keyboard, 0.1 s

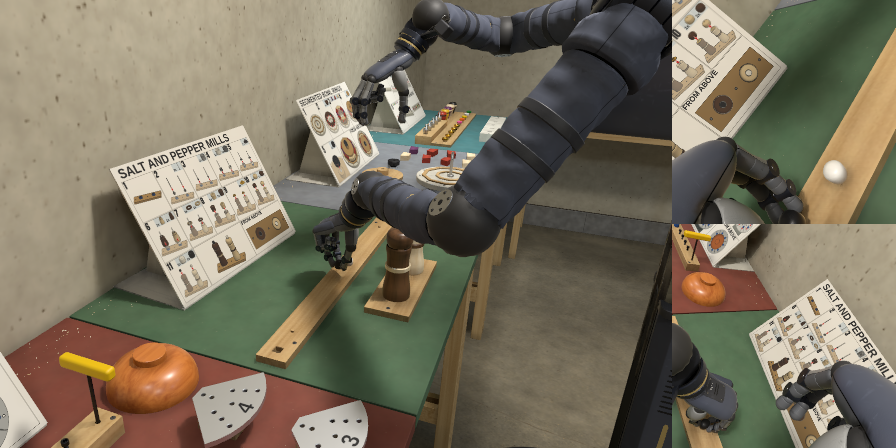R 99 238 1114, 2 100 -8, -96 0 -27, 68, tips 15 5 124, 24 88 126, 6 88 126, -10 40 66, -21 39 59. L 16 530 1034, 0 100 0, 63 0 -77, 11, tips 15 -34 124, 24 -60 125, 6 -59 125, -9 -41 58, -21 -41 53. Base. Camera 579, 1 39 92, 100 -2 0

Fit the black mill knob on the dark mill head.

R> x1 L> d5 r19 s4 q3 x11
